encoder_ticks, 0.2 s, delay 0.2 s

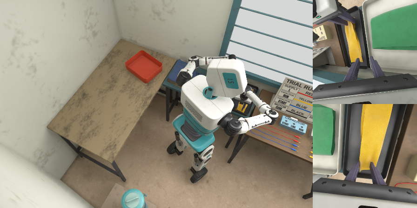R joints 77 19 -101 90 75 -77 48, 447 -66 819, 2 -5 -100, 44 -90 5, 40. L joints 61 32 -60 83 72 -77 68, 568 106 913, 17 -37 -91, -39 83 -41, 40. Torso joints 409. Base. Camera -673 -509 2596, 28 44 -85, 80 -59 -4
2922,2266,896,3067,2904,1175,2593,40,2738,2407,1370,2994,2873,1166,2817,40,409,0,0,2048

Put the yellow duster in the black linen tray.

2916,2264,896,3063,2904,1179,2597,45,2738,2407,1370,2992,2873,1166,2816,40,408,0,0,2048
